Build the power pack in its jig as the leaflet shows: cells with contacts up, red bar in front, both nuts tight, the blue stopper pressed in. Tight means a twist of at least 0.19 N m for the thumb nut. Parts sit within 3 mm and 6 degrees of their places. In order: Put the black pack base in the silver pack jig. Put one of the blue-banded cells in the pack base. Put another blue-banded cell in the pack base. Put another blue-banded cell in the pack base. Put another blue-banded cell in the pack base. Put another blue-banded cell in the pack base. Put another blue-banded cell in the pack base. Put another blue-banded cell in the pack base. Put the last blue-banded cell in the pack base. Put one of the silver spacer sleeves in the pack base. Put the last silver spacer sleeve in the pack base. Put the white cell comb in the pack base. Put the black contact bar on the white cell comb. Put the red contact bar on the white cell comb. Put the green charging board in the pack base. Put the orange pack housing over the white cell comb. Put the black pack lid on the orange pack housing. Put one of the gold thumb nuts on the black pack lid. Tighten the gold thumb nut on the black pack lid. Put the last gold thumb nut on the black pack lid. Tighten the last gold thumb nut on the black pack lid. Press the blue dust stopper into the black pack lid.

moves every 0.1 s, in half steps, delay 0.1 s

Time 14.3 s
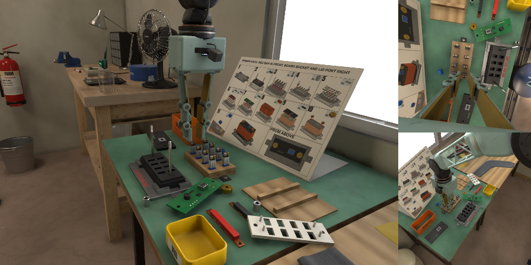C520 R494555415501600501411502454025e408399387

hold
R499512498
R499522498
R500528500
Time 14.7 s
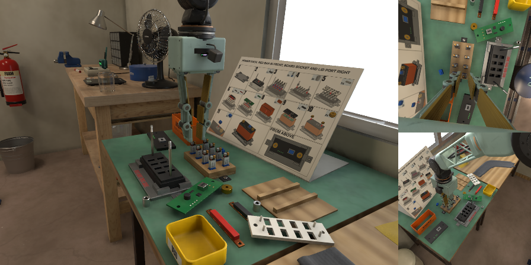C520 R494556415502600502411503454025e408399386

R500524500
R502512499
hold
hold
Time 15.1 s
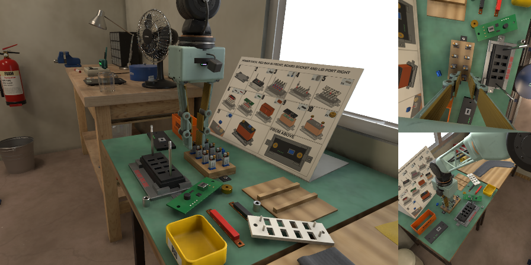C520 R494561415502600502411502454025e410401387

hold
R498502501499500498484
hold
hold
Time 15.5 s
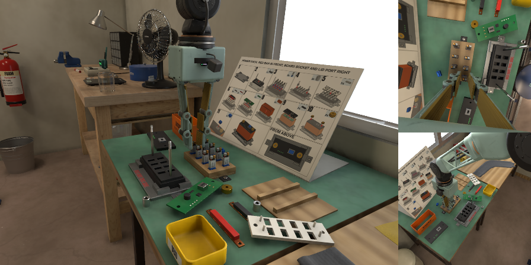C520 R494560415502600502411503454024e410401387

hold
hold
hold
R503482501
R503464501
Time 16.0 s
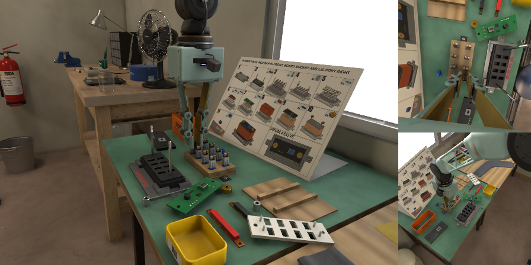C520 R494561415503600502411503454015e410401387

R500446500
R497442499
R484448486
R467460472
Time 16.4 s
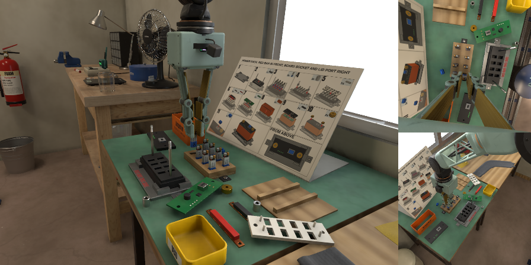C520 R494551415503600502411504454015e406395386

R444480455501500502500
R429492443
R426500446
R435504460
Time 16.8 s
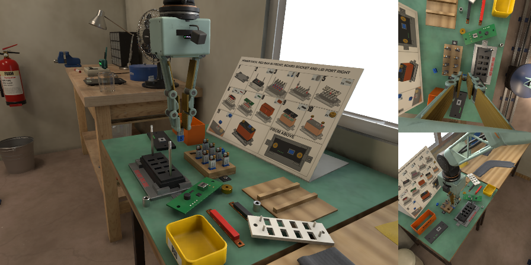C520 R483546407504600502411505454015e399384380

R457516475
R476526485
R493534495
R498532501
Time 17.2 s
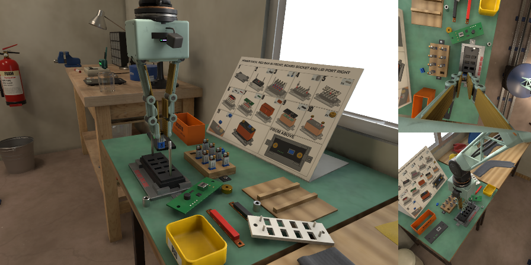C520 R473548400503600502411504454015e396379377

R501518502
R500506500
hold
hold
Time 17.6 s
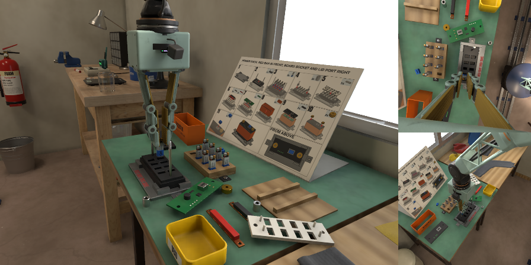C520 R473553400502600502411503454015e398382378

R500506500
R500512500
R500516500
R500516500
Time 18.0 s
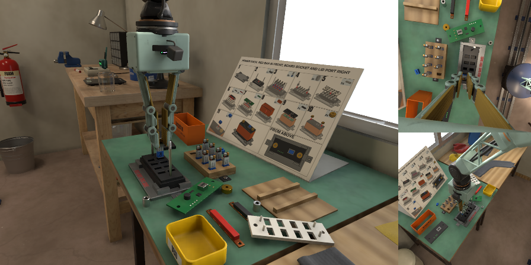C520 R473554400502600502411503454015e399383378

R501518502
R500516500
R500514500
R500516500
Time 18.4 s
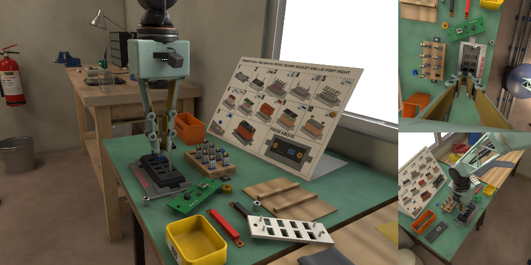C520 R473557400502600502411503454015e400385379

hold
R500504500
hold
hold
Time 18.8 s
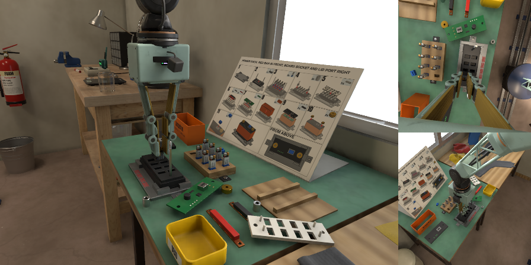C520 R473559400503600502411503454015e401386379

R500504500500500500514
R500504500500500500510
hold
hold
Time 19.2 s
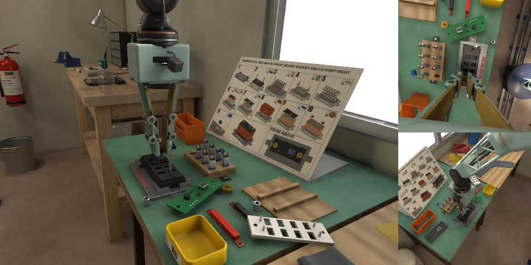C520 R473559400502600502411503454016e401386379

hold
hold
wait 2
R500484500
R503470501
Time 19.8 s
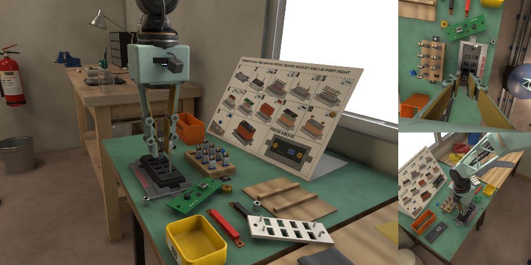C520 R473560400502600502411503454025e401386379

R511460503
R525464509
R549478519
R569492527
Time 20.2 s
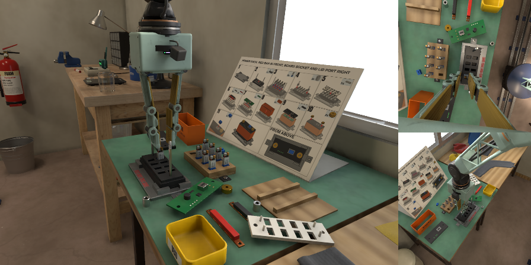C520 R476552401503600502411504454025e399383378

R582504531
R579504528
R564508522
R547514516
